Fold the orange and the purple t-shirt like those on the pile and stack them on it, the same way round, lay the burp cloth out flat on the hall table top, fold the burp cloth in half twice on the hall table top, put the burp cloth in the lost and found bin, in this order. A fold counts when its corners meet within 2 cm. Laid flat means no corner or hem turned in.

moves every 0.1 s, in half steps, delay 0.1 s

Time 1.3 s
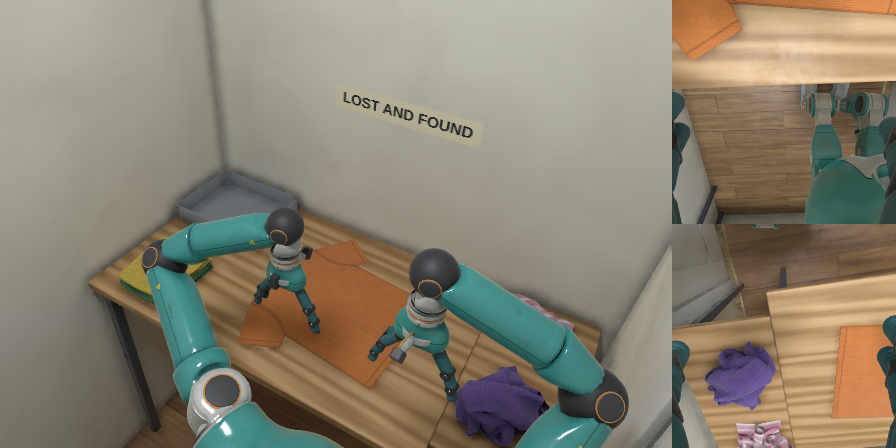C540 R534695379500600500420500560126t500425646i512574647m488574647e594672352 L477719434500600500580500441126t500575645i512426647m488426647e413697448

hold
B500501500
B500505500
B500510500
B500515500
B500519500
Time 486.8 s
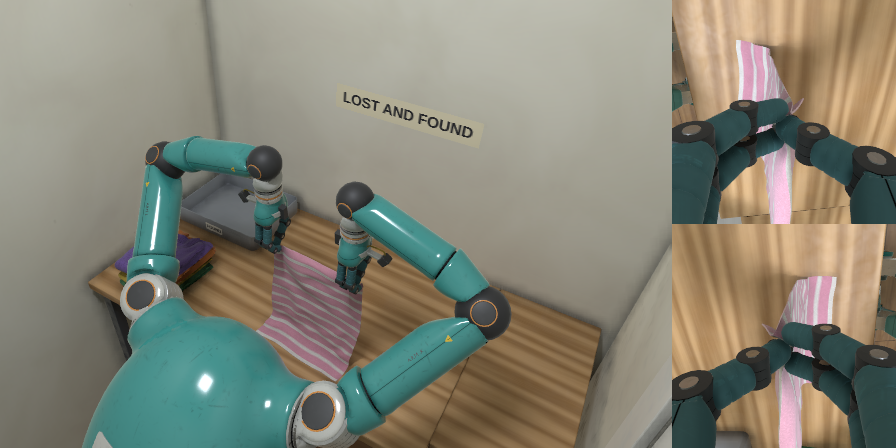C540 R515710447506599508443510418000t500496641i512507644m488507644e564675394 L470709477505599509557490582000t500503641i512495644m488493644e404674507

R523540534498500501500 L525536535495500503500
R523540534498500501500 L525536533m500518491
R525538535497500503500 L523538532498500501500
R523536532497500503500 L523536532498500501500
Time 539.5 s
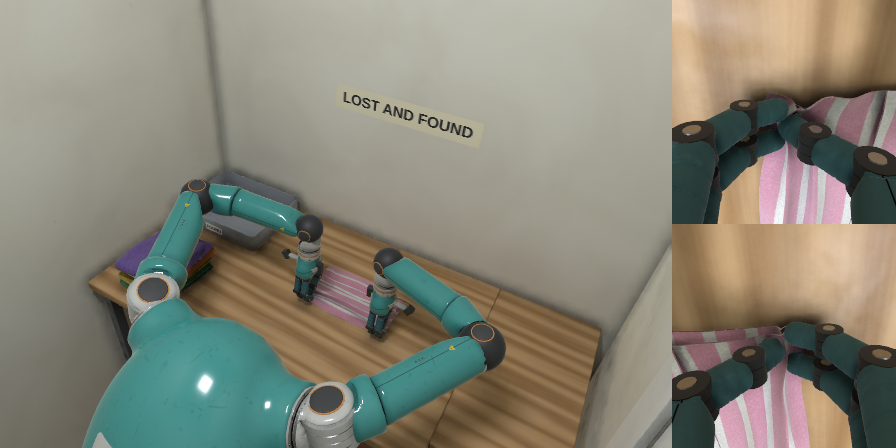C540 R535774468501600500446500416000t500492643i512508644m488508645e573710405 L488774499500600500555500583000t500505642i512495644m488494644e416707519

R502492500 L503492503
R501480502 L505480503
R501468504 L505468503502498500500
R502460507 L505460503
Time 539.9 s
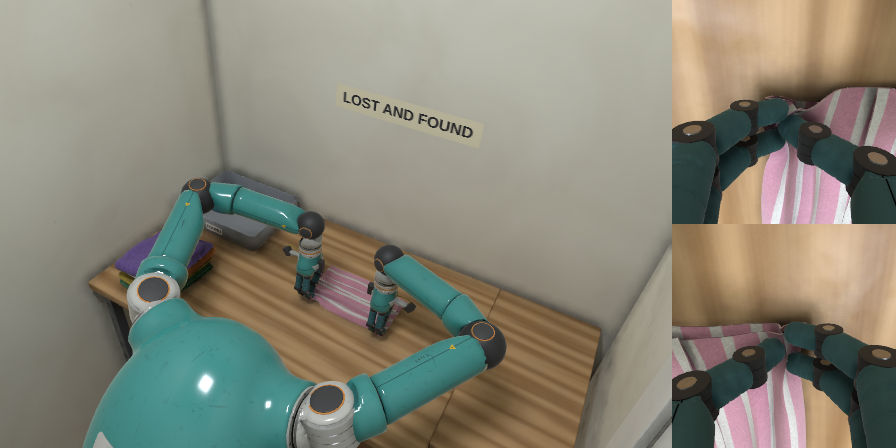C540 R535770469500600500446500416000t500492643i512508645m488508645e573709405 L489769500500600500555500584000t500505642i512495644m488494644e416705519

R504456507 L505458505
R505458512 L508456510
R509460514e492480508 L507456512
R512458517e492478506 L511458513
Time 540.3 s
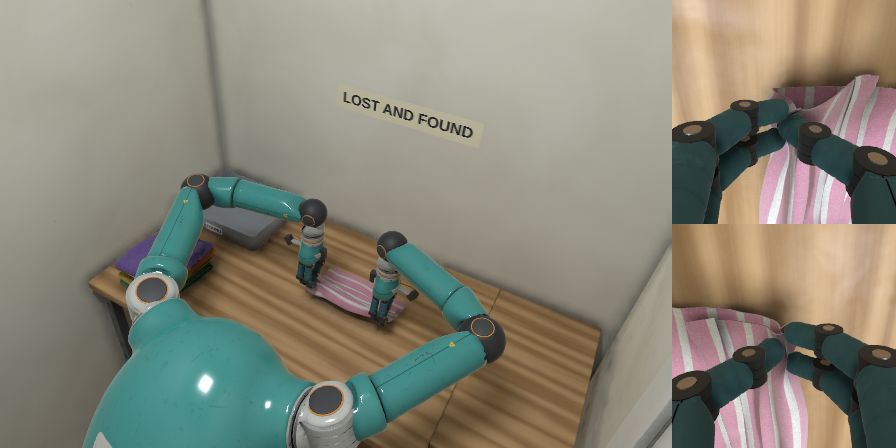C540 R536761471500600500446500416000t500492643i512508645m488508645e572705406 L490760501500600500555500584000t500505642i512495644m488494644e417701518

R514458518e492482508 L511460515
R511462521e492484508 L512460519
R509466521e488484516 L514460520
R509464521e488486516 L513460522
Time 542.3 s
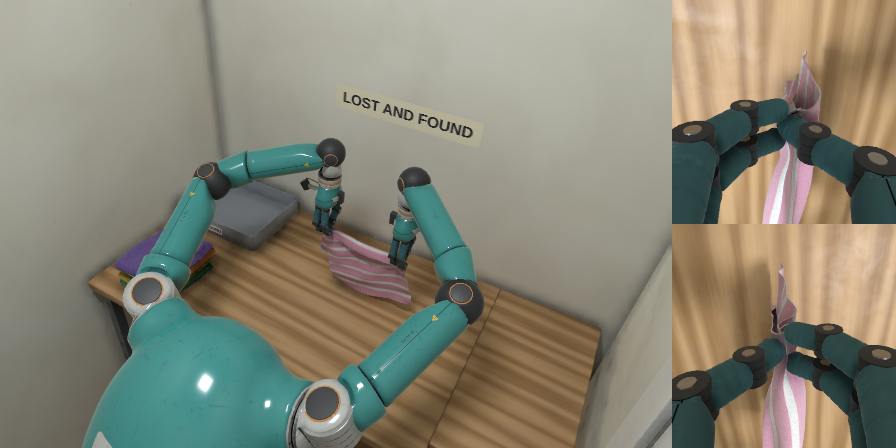C540 R546729486501600500446500416000t500492643i512508645m488508645e561692417 L500729517499600500555500584000t500505642i512495644m488494644e427690512

hold
hold
hold
hold
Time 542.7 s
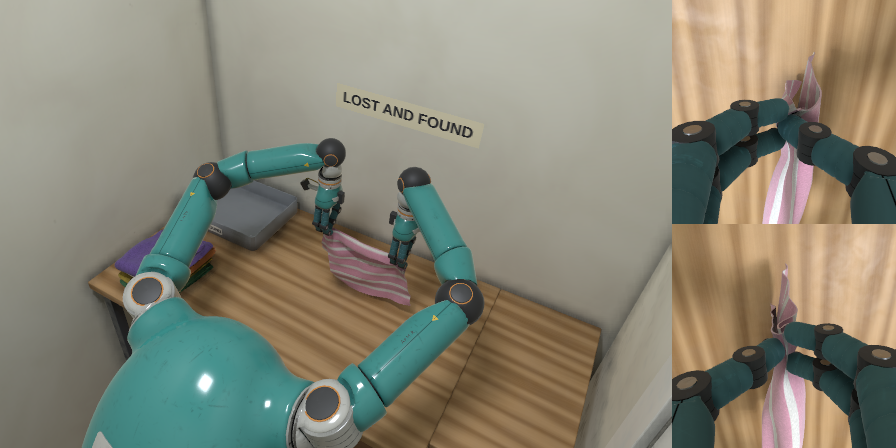C540 R546729486501600500446500416000t500492643i512508645m488508645e561692417 L500729517499600500555500584000t500505642i512495644m488494644e427690512

hold
hold
hold
hold
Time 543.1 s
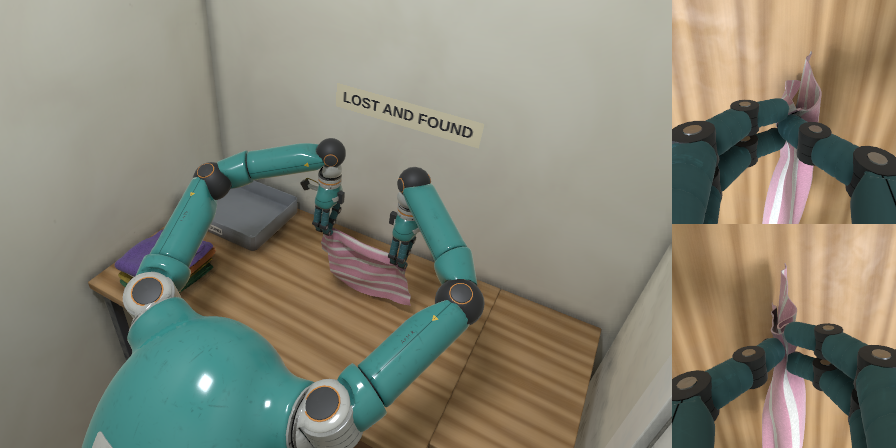C540 R546729486501600500446500416000t500492643i512508645m488508645e561692417 L500729517499600500555500584000t500505642i512495644m488494644e427690512

hold
hold
hold
hold
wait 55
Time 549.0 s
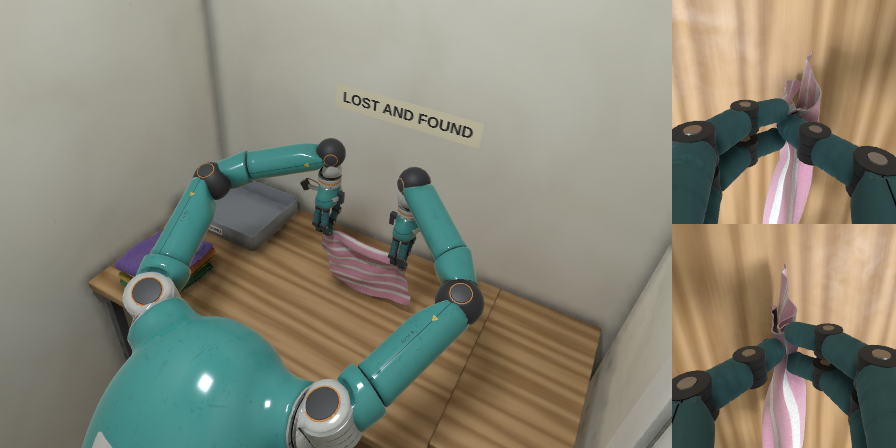C540 R546729486501600500446500416000t500492643i512508645m488508645e561692417 L500729517499600500555500584000t500505642i512495644m488494644e427690512

hold
hold
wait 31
R497494495 L497496495
R493490488 L495490488
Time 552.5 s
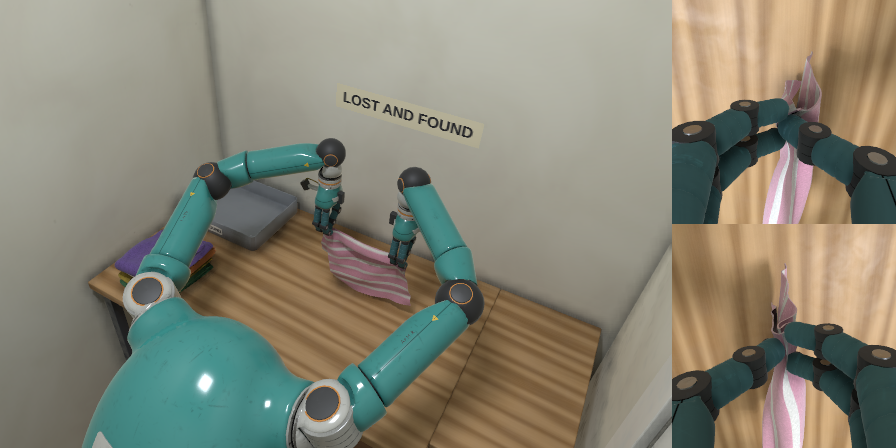C540 R546729486500600500446500416000t500492643i512508645m488508645e561692417 L500729517499600500555500584000t500505642i512495644m488494644e427689512

R490482483e501482486 L490480481
R487478478e501472480 L485474476
R482476473e502470476 L480474471
R477478468e505480479 L477478466
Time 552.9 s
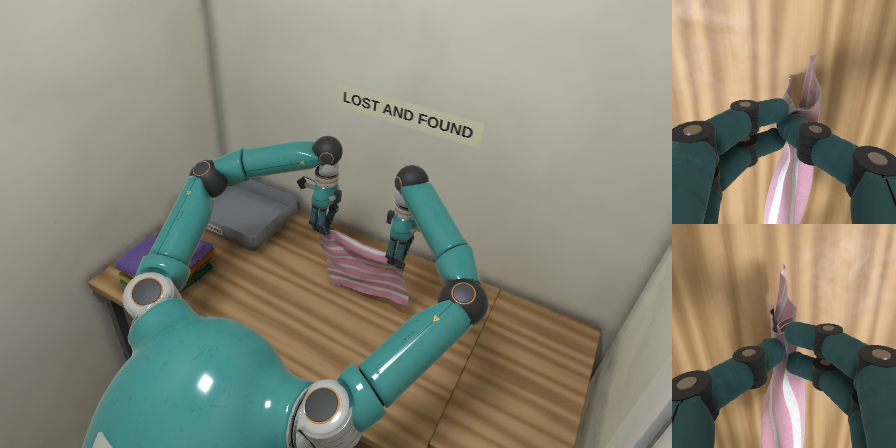C540 R543725481501600500446500416000t500492643i512508645m488508645e562687413 L497724511500600501555500584000t500505642i512495644m488494644e425687511

R475484465e508486475 L474482461
R476488463 L473484459
R474490461 L475488457
R473490459 L475490459e478484497
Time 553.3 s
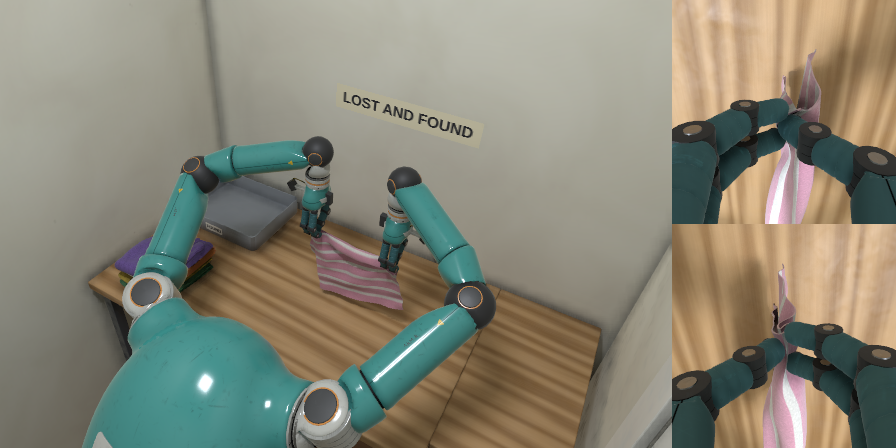C540 R537722473501600500446501416000t500492643i512508645m488508645e564685407 L491720503500600501555499584000t500505642i512495644m488494644e420685512

R475492457 L475492459
R477492458 L474494461
R475492459 L476496463
R474492461 L474498463
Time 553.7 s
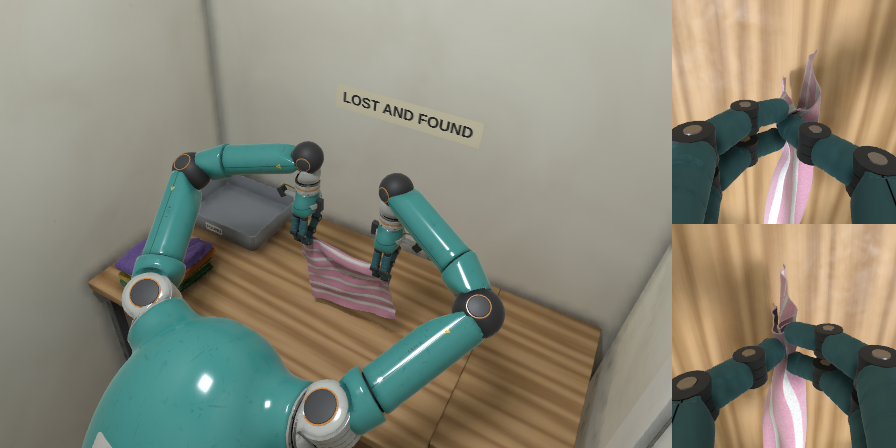C540 R532720464501600500446501416000t500492643i512508645m488508645e566683402 L485719494500600501555500584000t500505642i512495644m488494644e415682511

R474494461e506490477 L473502459
R475498459e504488476 L473504459
R473502457 L475504459
R473504457 L475502459
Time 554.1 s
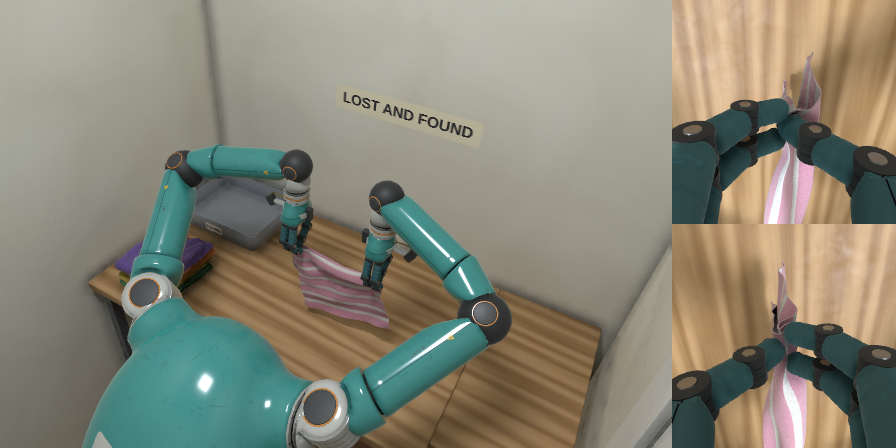C540 R526720455501600500446501416000t500492643i512508645m488508645e567682397 L479720485500600501555500584000t500505642i512495644m488494644e412681511

R471502458 L475502457
R472506460 L477506459
R483522475 L486520474
R496538493 L496534493
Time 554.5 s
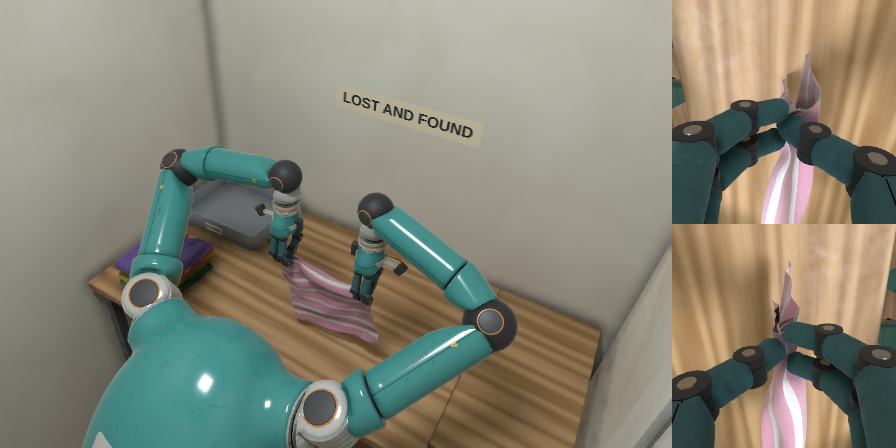C540 R520722447501600500446501416000t500492643i512508645m488508645e568682393 L475722477500600501555499584000t500505642i512495644m488494644e410680511

R505546505e507512498 L504542507
R511544513 L509544514
R514538520 L511542521
R516536527 L516540527
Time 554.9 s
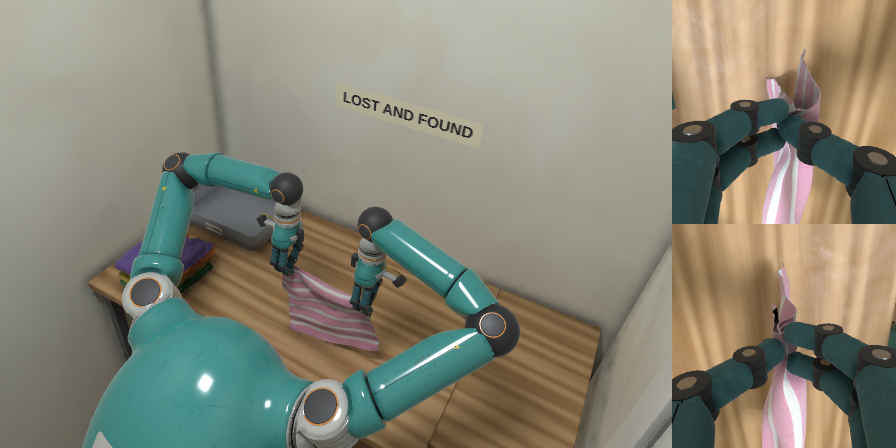C540 R522731449501600500446500416000t500492643i512508645m488508645e570685394 L476731480499600500555500584000t500505642i512495644m488494644e410685513

R516536528 L519536531e502516507
R518538529 L519534531
R520536529 L517532531
R520534529 L517534531
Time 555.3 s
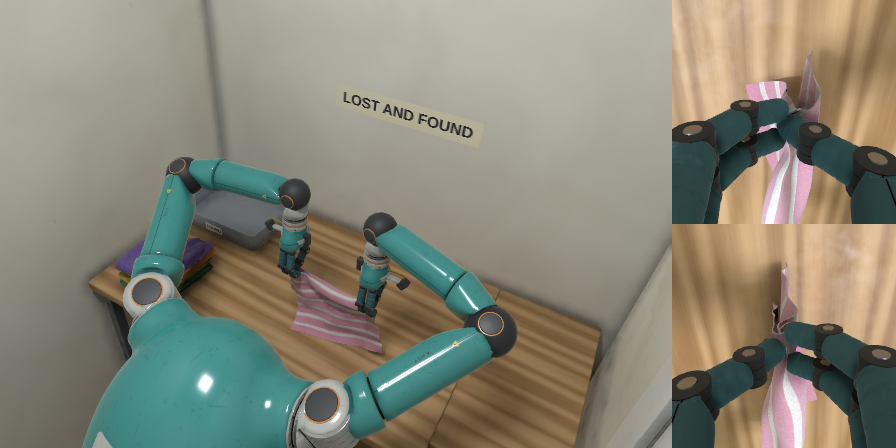C540 R526739456500600499446500416000t500492643i512508645m488508645e571690397 L480739486499600500555500584000t500505642i512495644m488494644e411689515

R519534531 L517538531
R520534529 L516540528
R518534529 L518536529
R516532528e499512514 L518534527
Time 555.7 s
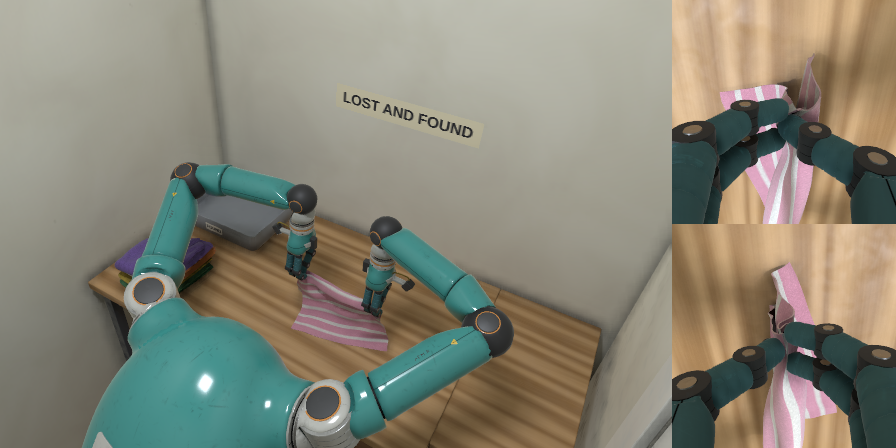C540 R530747462500600499446500416000t500492643i512508645m488508645e571694401 L484747493499600500555500584000t500505642i512495644m488494644e413694516

R518534529 L520534527
R520534527 L520534529
R516534527 L520532529
R516534528 L518532529
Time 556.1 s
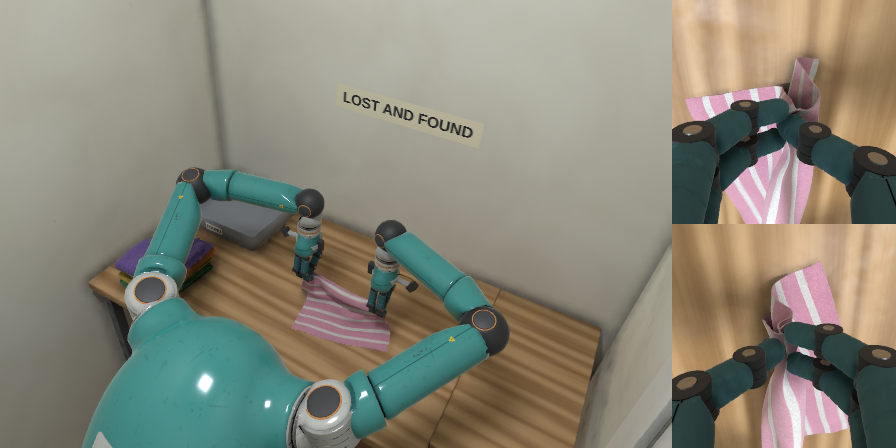C540 R534754469500600499446500416000t500492643i512508645m488508645e571698404 L489755499499600500555500584000t500505642i512495644m488494644e416698517

R517534531 L518532529
R519534531 L518532529
R521534532 L522532530
R522534530 L522532530
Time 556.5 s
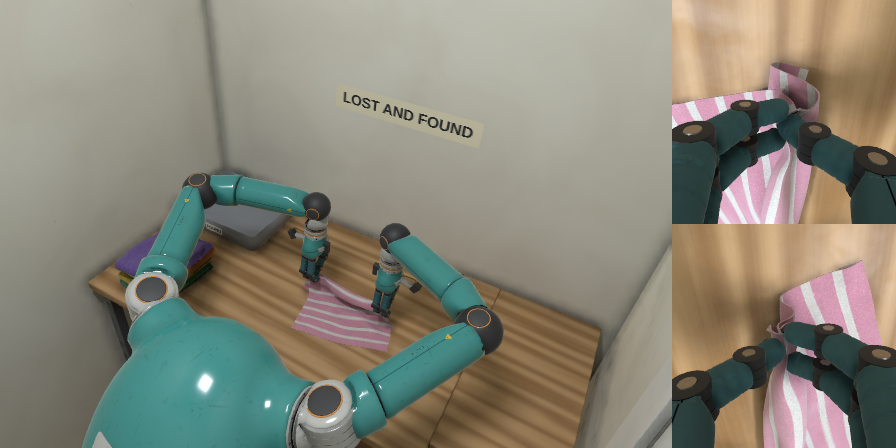C540 R539762475500600499446500416000t500492643i512508645m488508645e570703408 L493762506499600500555500584000t500505642i512495644m488494644e419703518

R522534530 L520532529
R519532531 L518532529
R518528529 L516530528
R515524524 L514526526e513508499
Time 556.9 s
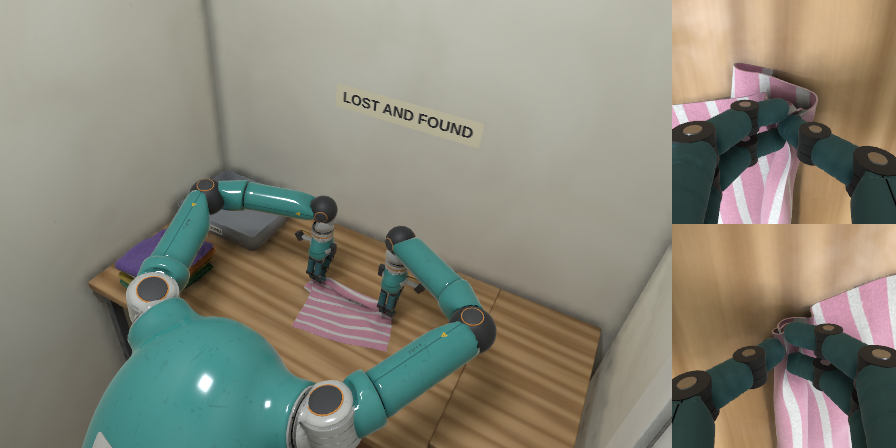C540 R543769482500600499446500416000t500492643i512508645m488508645e569707412 L497769512499600500555500584000t500505642i512495644m488494644e422707518

R512518517 L510520519
R507512512 L508512510
L505506505
hold
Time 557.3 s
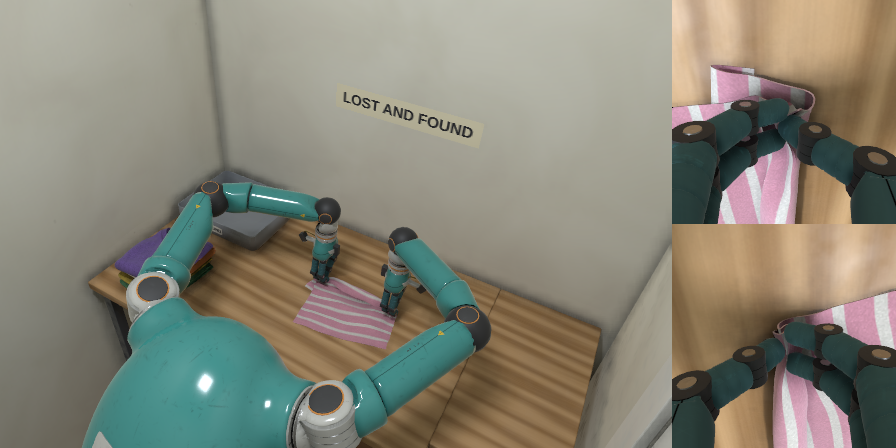C540 R545772485500600500446500416000t500492643i512508645m488508645e568709414 L499772515499600500555500584000t500505642i512495644m488494644e424708518

R500500500
hold
Lt500478486
R500498500t500515491i500489495m500489495 L498498500t500487492i500509495m500511495
R502496500t500498499i500503500m500503500 L498494500t500505500i500494500m500495500
Rt500485502i500513502m500514502 Lt500517503i500483502m500484502
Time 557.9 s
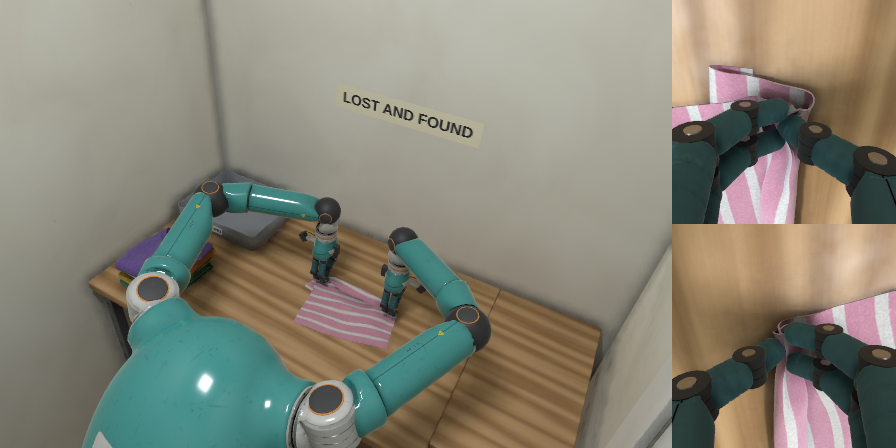C540 R545771485501600500446500416001t500491643i512509645m488509645e568709414 L499771515499600500555500584000t500506642i512494644m488493644e424707518

Rt500483503i500515502m500515502 Lt500520503i500482502m500483502
Rm500513501 Lt500515503i500487502
R500498500t500495501i500505501m500506501 Lt500506501m500494501
R500492500i500501500m500501500 L500492500
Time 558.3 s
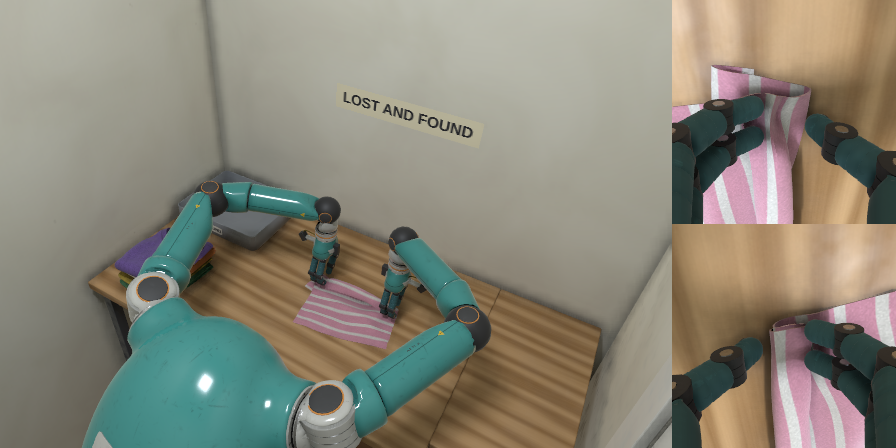C540 R545771485501600500446500416031t500476646i512523647m488523646e568709414 L499771515499600500555500584030t500524646i512477646m488477646e424707518

R500486500 L500482500
R498474500 L500472500
R497466497 L499466496
R495466488500494500500 L494468484500498500500
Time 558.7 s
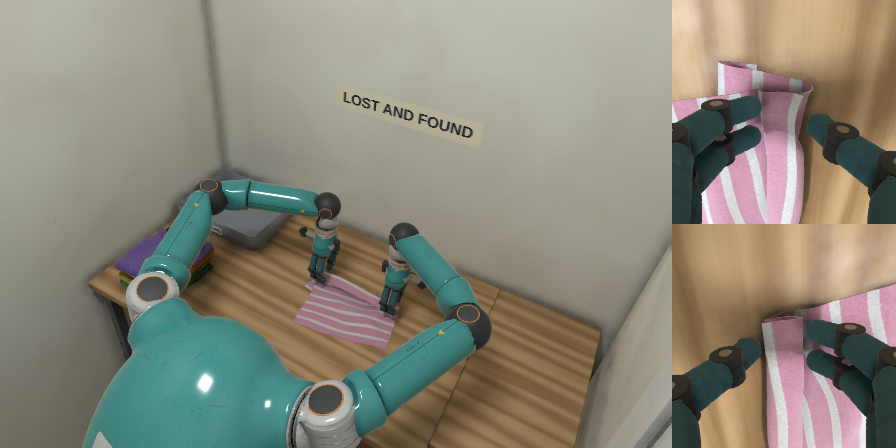C540 R545766485501600500446500416030t500476646i512523647m488523647e568706414 L499765515500600500555500584031t500525646i512477646m488477647e424705517

R493474480500490500500 L487474470500494500500
R490484473500490500500 L483484459500494500500
R489490469500492500500 L483492451500494500500
R487496468500492502500 L483496453
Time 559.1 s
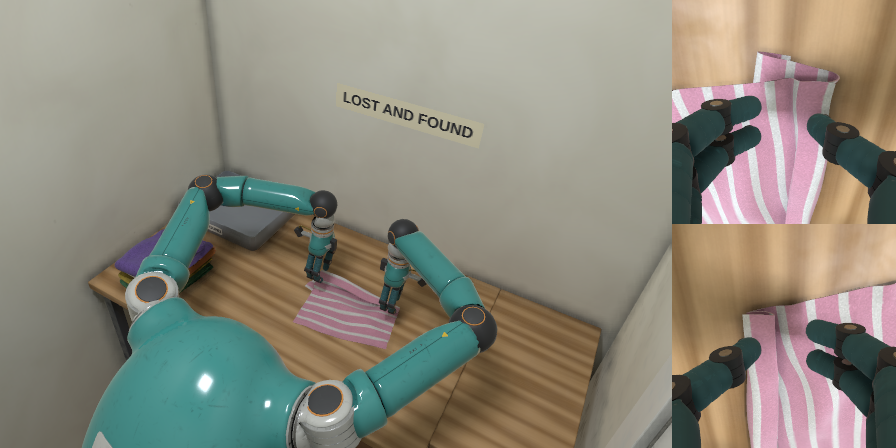C540 R543762479501600500452501412030t500476646i512523647m488523647e570704410 L495762506500600501551500586031t500525646i512477646m488477647e421702517

R487498470500492502500 L480496454500496500500
R485498468500492500500e507488481 L478496456498494501500
R486498466500492500500 L478498456498494501500e492488498
R488500466498492500500 L480500454500496500500
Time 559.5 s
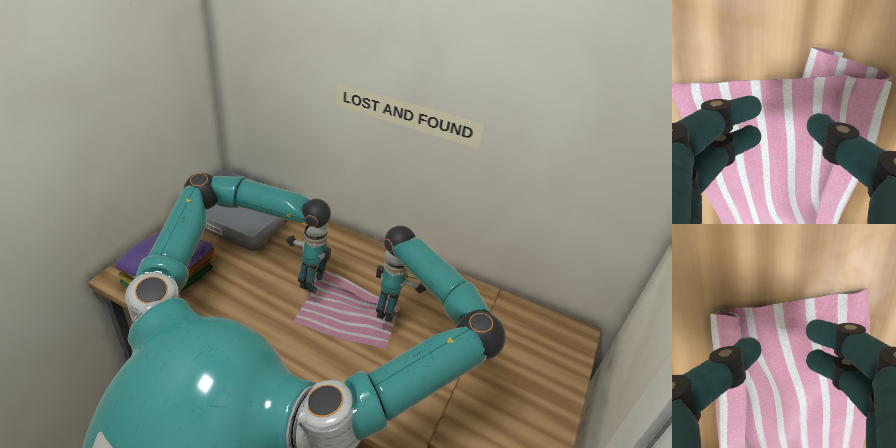C540 R540761472500600500458501409030t500476646i512523647m488523647e572703405 L490761496499600500548500588031t500525646i512477646m488477647e418700517

R489506469498492500500 L485504451500494500500
R489514471500490500500 L485514453
R491518471500490502500 L484520455500494500500
R492522473500492502500 L485522459500494500500
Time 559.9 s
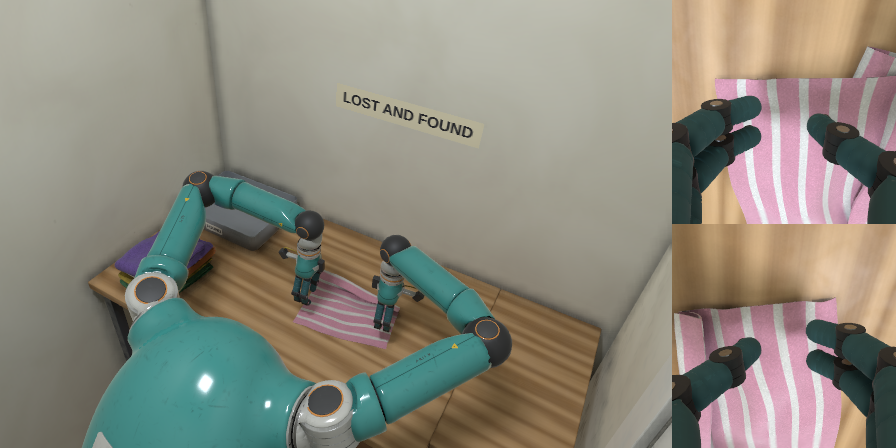C540 R537763466501600500463500407030t500476646i512523647m488523647e573703401 L487763487500600501545500589031t500525646i512477646m488477647e419700517

R493520480500494500500 L490520467498496500500
R493518486500494500500 L493516478498496500500
R496514491 L494512484
R499506496
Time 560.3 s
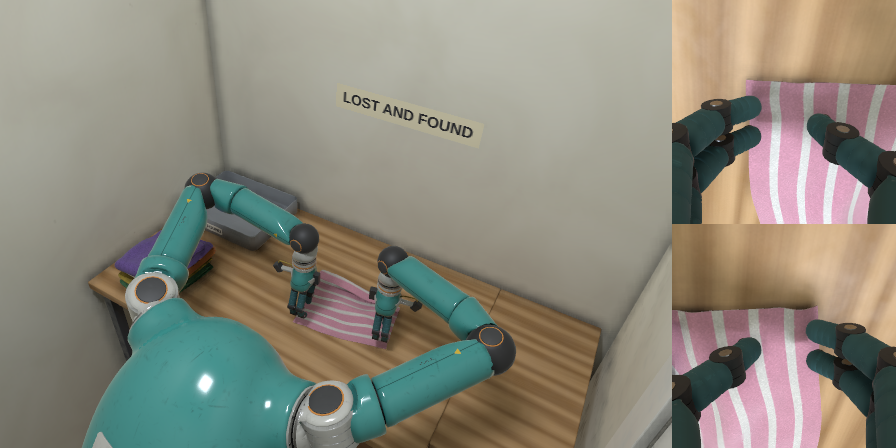C540 R536768462500600500468500405030t500476646i512523647m488523647e575705398 L485767480500600500541500591031t500525646i512477646m488477647e420701517

R499502498 L499502498
hold
hold
R500502500t500503500i500497500m500497500 L500502500t500497500i500503500m500503500
R500504500500498500500t500506498i500496499m500496499 L500506500t500493498i500504499m500505499
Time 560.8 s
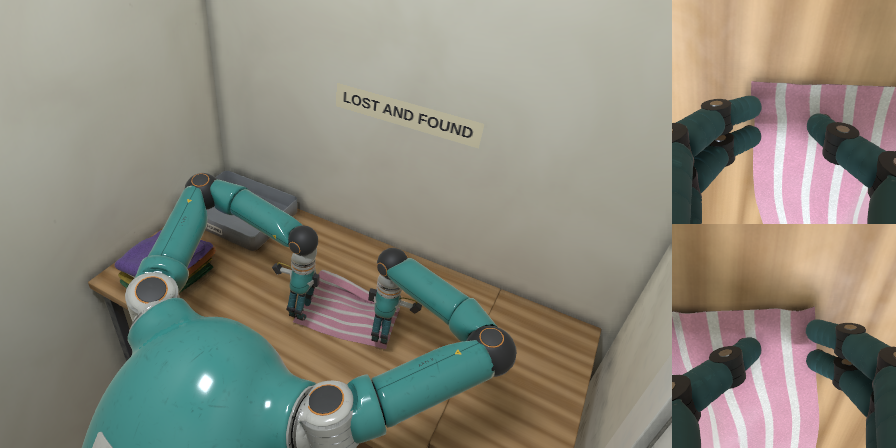C540 R535768462500600500468500405029t500476646i512522647m488522646e575705398 L485767480500600500541500591030t500524646i512477646m488477647e420701517

R500508500t500503500i500498500m500498500 L499510498t500497500i500502500m500503500
R500512498500498500500t500506498i500495499m500496499 L499512498t500493498i500505499m500505499
R499514498500498500500t500499500i500500501m500500501 L500514500t500487495i500510497m500511496
R499516498500498500500i500501500 L500514502t500502501i500500501m500499501
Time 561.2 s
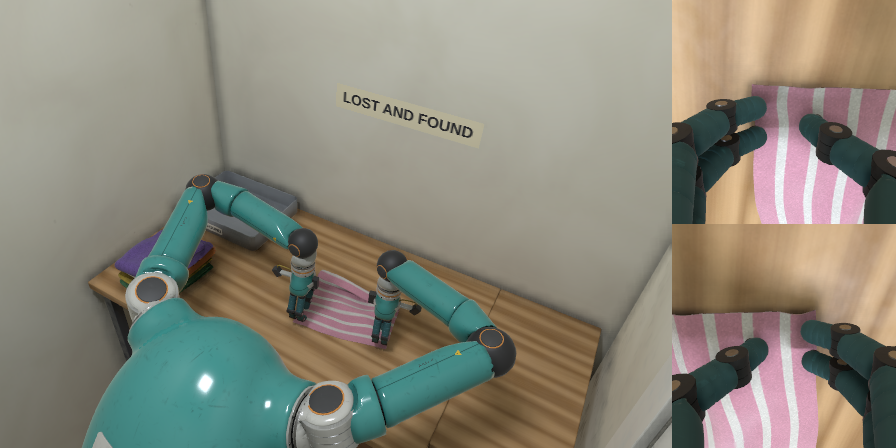C540 R535770461500600500470500405020t500482644i512518646m488519646e575706398 L484770480500600500541500591014t500515643i512483645m488484645e420703518

R500514500500496500500t500497501 L500514500m500496501
R500512500i500501500 L499514498m500494502
R500510498 L500510500
R500506498 L500506500
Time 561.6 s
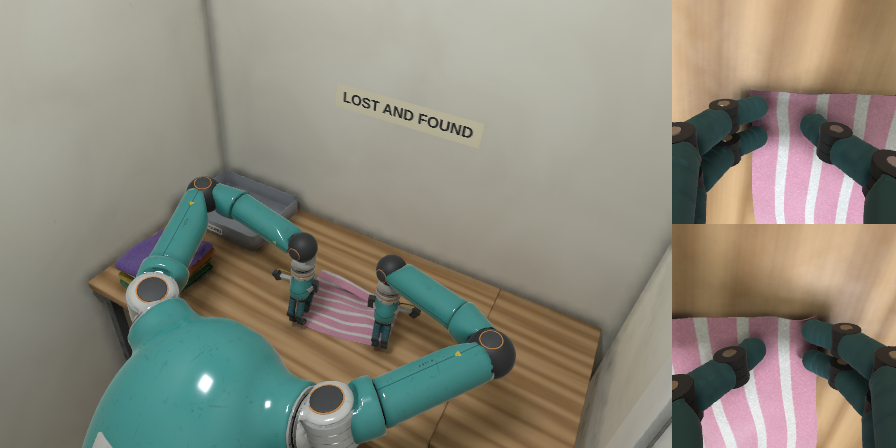C540 R535773461500600500471500404024t500479645i512520646m488520647e575708398 L484773480500600500542500591023t500521646i512481647m488481646e420704518

R500502500 L500504500
R500502500
Li500499500
Rm500500499
hold
R500502500 L500502500
R500504500 L500504500i500499500
R500506500 L500506500m500499500
hold
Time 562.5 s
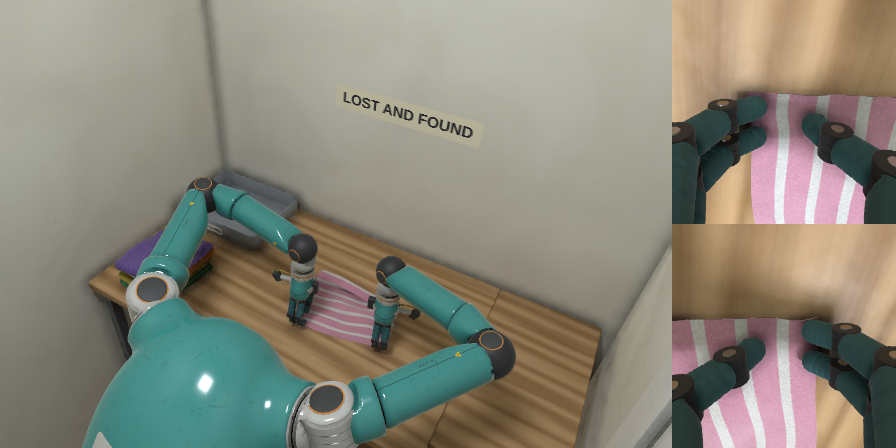C540 R535774461500600500471500404024t500479646i512520646m488520647e575708398 L484773480500600500541500591023t500521646i512481646m488480646e420705518

Li500498501
Rm500500501 Lm500498501
R500506500
Li500498501
hold
Rt500501501 Li500497501
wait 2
Rt500501499 Li500498501
Rt500506498i500496499m500496499 L500506500t500494498i500503499m500503499
Rt500510497i500493498m500493498 Lt500489496i500507498m500507498
Rt500511496i500492497m500491497 Lt500486495i500510497m500510497
Rt500510497i500492498m500492498 Lt500488495i500510497m500510497
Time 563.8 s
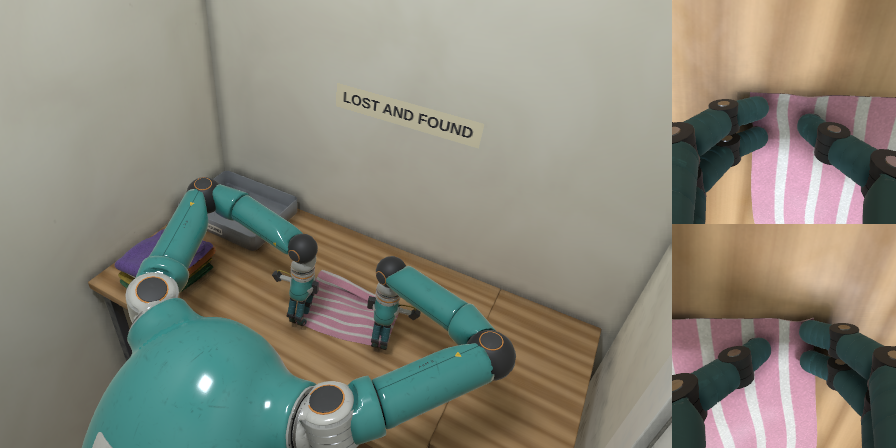C540 R535774461500600500471500404013t500486644i512516645m488516645e575708398 L484773480500600500541500591012t500513643i512485645m488484645e420705518

Rt500508497i500493498m500493498 L500504502t500489495i500509497m500510497
R500504500t500503500i500496500m500496500 L500504500t500495499i500505499m500505499
Rt500499501i500500501m500499501 Lt500501502i500500501m500501501
R500504500t500497502i500502502m500501502 L500504500t500503503i500498502m500499502
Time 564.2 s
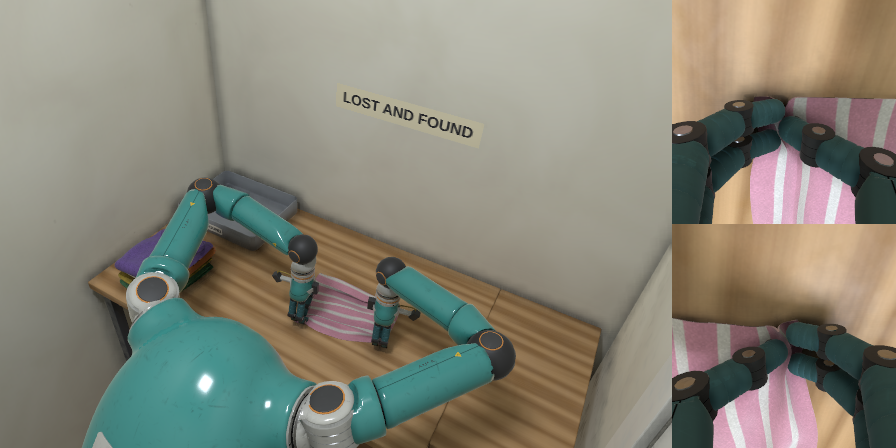C540 R535774461500600500471500404000t500493642i512509643m488509644e575708398 L484774480500600500541500591000t500505640i512493643m488491643e420705518

R502506500t500497502m500502502 Lt500504503i500497502m500498502
Rt500496502i500503502m500503502 L500506502i500497502
Lt500503502i500497502m500497502
Lt500503502i500497502
R500506500t500496502i500503502m500504502 Lt500504502i500496502m500496502
Rt500495502 L500506500t500505502i500496502
Rt500495502i500503502 Lt500506502m500496502
Ri500504502 Lt500504502i500496502m500496502
Rt500502500i500499500m500499500 Lt500499500i500499501m500499501
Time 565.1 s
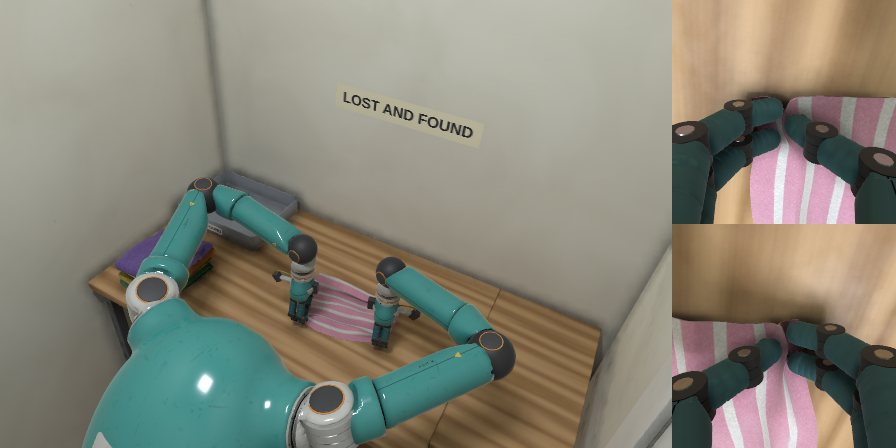C540 R535774461500600501471501404003t500489644i512510645m488510645e575708398 L484774480500600500541500591003t500510644i512491645m488490645e420705518

R500506500t500508497i500495498m500494498 L500506500t500493498i500503499m500504499
Rt500513494i500491496m500491496 Lt500489495i500507497m500507497
Rt500514494i500489496m500489496 Lt500488495i500509497m500509497
Rt500514493i500489496m500489496 L500504502t500486493i500510496m500511496
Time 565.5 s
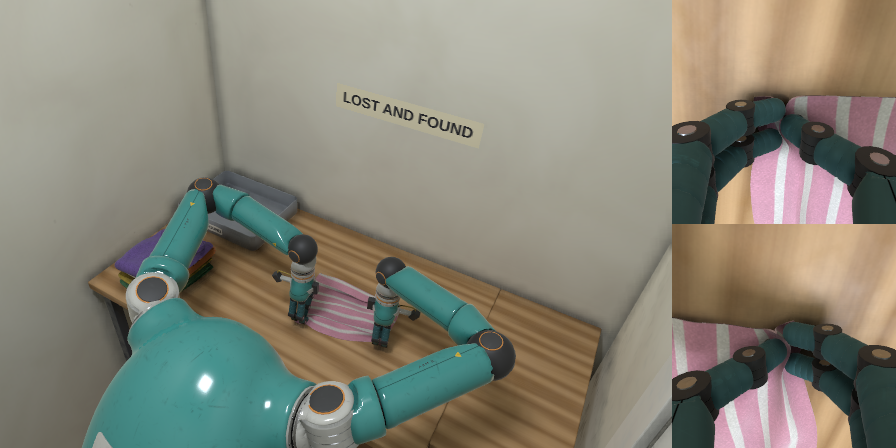C540 R535774461500600500471500404000t500494642i512507644m488507644e575708398 L484774480500600500542500591000t500506643i512494644m488492644e420705518

R502506500t500514493
L500506502t500487494
Rt500512494i500491496m500491496 Lt500489495i500507498m500509497
Rt500511495i500492497m500491497 Lt500490495i500506498m500508497
Rt500513494i500490496m500489496 Lt500488493i500508496m500510496
Rt500521487i500483492m500483492 Lt500479487i500516492m500518492
R502506500t500523486i500481491m500481491 Lt500477485i500517491m500519491
Rt500523485m500481490 Lt500477485m500519491
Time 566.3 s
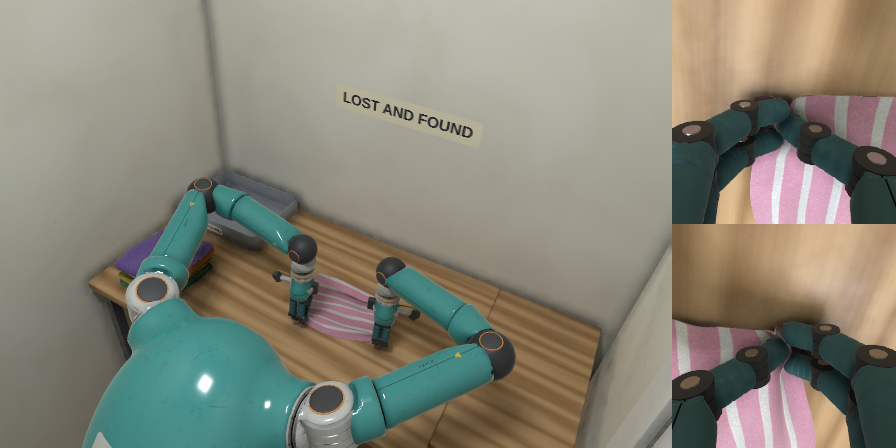C540 R535774461500600500471500404000t500495643i512506644m488506644e575708398 L484774480500600500542500591000t500504643i512496643m488493644e420705518

hold
Lm500518491
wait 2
R500498500 L500498502
R500488500 L501488502500498502500
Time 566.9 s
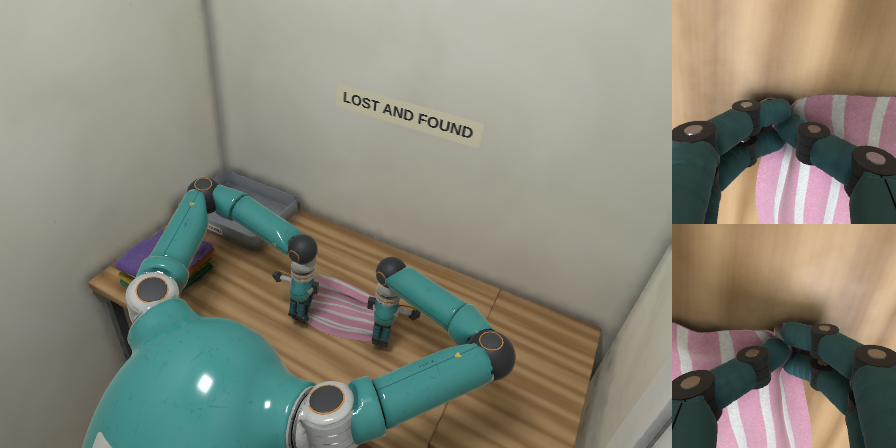C540 R535774461500600500471500404000t500495642i512506644m488506644e575708398 L484774480500600500541500591000t500504642i512496643m488494644e420705518

R500474502 L501476502i500516491
R500462502498502500500 L501462502502498500500
R500452502498504500500 L501452504
R499448504500506500500 L502446507
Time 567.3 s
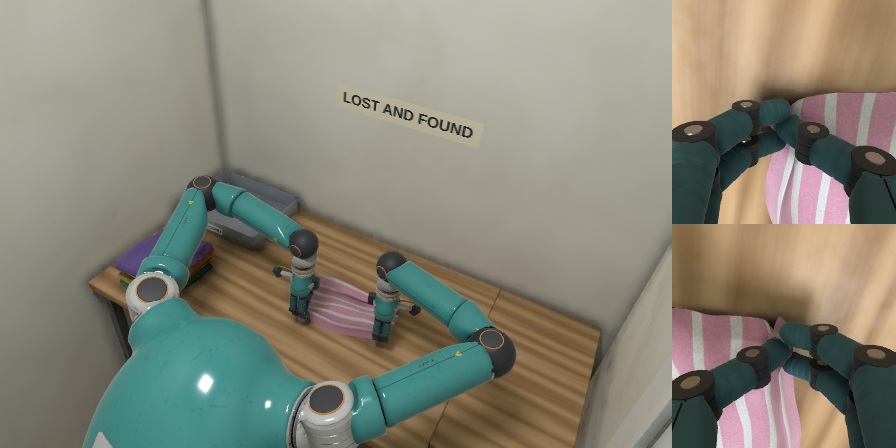C540 R535768461500600499470499405000t500495642i512505644m488506644e575705399 L485767481499600501540500592000t500504642i512496644m488495644e420701517

R501448506500506500500 L503446511500502502500
R498448510500508500500e490470508 L505444515
R498448510500508500500 L504446519500504500500
R498446510500508500500 L504446519
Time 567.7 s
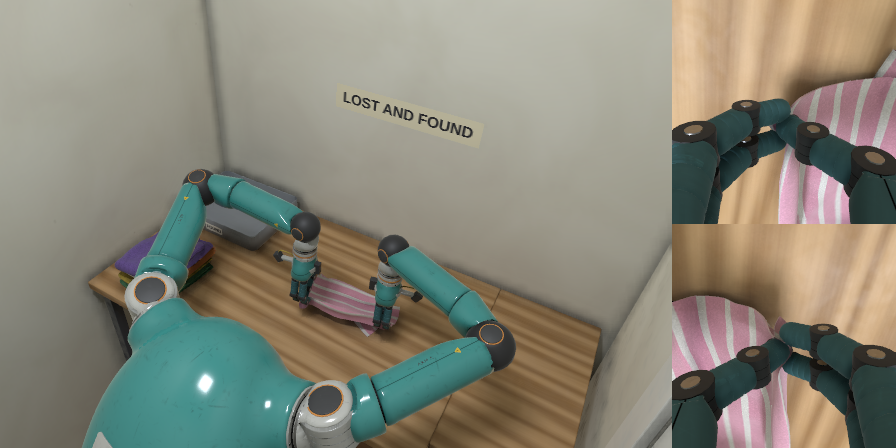C540 R535756463500600500465500406000t500495642i512505644m488506644e573699399 L486755483499600501541500591000t500504642i512496644m488495644e418696516

R498446508500508500500 L506448518500502500500
R501446506500506500500 L506448516500504502500
R499444506500506500500 L503446513500504500500
R497446505498508500500 L500446508500504500500e496474491
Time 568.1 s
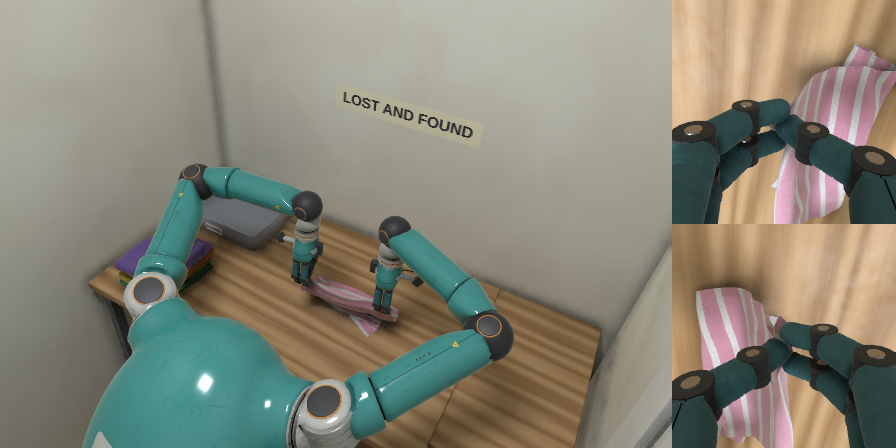C540 R535744464500600500460500408000t500495642i512505644m488506644e571695401 L487743487499600500544500590000t500504642i512496644m488495644e417692515

R495444503499508498500 L497444505500504500500e494472490
R494442501500506500500 L493444504500506500500e494474490
R490444498500506500500 L492446506500506500500
R487446493500508500500e487472501 L494448507500504500500
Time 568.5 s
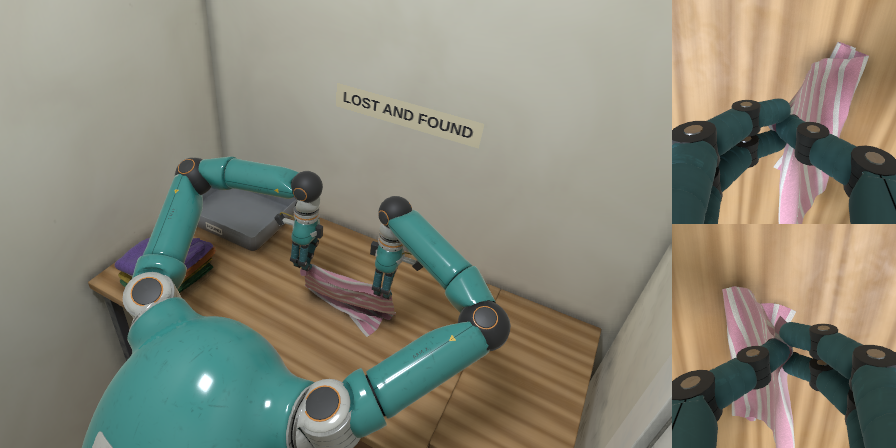C540 R534731465500600499455500411000t500495642i512505644m488506644e569689402 L485731488499600500547500588000t500504642i512496644m488495644e416686513

R488446491500508500500e486468497 L496448507500504500500
R488444489500508500500 L495446503500506500500
R488446491500506500500 L495446503
R485448492500506500500e484468498 L495446503502504500500
